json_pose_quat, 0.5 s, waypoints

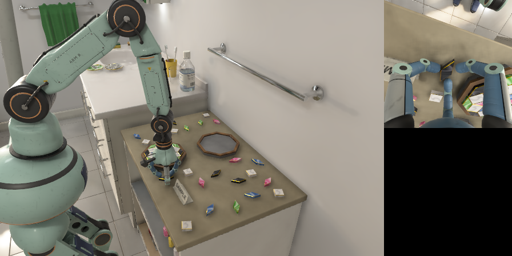R 346 -99 7, -1 0 -100, 23 97 0, 33, tips 0 -25 133, 21 12 133, -21 12 133. Base. Camera 73 -918 732, 37 78 -51, 90 -43 -1
{"arm": {"position": [0.346, -0.099, 0.007], "rotation": [0.005, -0.116, -0.993, 0.000], "gripper": 0.033, "thumb": [0.000, -0.025, 0.133], "index": [0.021, 0.012, 0.133], "middle": [-0.021, 0.012, 0.133]}, "base": [0.000, 0.000, 0.000]}

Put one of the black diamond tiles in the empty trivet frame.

{"arm": {"position": [0.346, -0.099, 0.005], "gripper": 0.020, "thumb": [0.000, -0.019, 0.133], "index": [0.014, 0.009, 0.133], "middle": [-0.015, 0.009, 0.133]}}
